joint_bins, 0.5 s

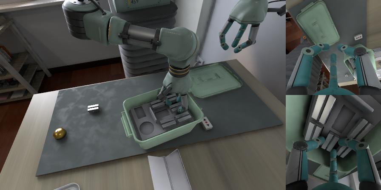R joints 88 9 -100 74 -119 91 33, 570 -3 110, 7 2 -100, -99 -11 -7, 36, tips 0 -34 147, 20 11 144, -18 11 146. L joints 89 42 -72 102 -138 135 17, 495 223 260, 0 0 -100, 99 12 0, 23, tips 0 20 146, 17 -10 146, -17 -10 146. Torso joints 341. Base. Camera 863 -173 554, -64 10 -76, 24 97 -7

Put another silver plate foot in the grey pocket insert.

128 128 128 128 128 128 128 60 128 127 128 120 125 128 129 127 128 128 128 128 128 128 128 128 42 128 128 128 128 128 128 128 128 128 128 128 128 128
